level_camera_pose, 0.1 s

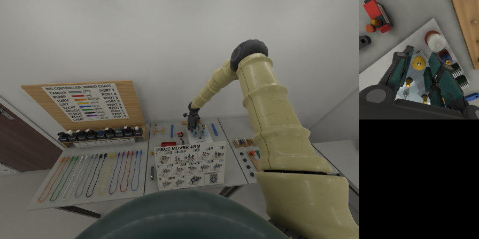R 108 782 678, 1 100 0, 67 0 75, 31. Base. Head -5 45. Camera 853, 0 71 71, 100 0 0
R527696420501600500567500575031 B500500500 E500500

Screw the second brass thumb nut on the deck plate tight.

R527696420501600500562500578031
